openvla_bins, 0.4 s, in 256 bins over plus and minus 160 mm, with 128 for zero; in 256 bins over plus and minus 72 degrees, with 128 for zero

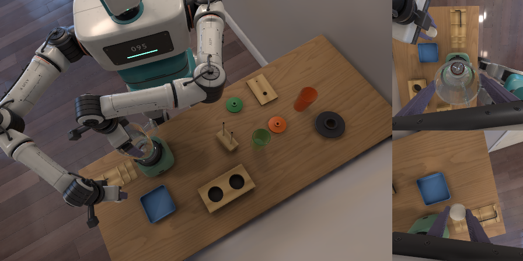R -299 253 905, 11 30 95, -99 10 9, 44. L -224 31 804, 11 30 95, -59 -74 31, 118. Base. Camera 1067, -11 -31 -95

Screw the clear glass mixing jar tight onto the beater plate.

128 128 128 128 128 128 69 128 129 130 128 127 128 255 128 128 128
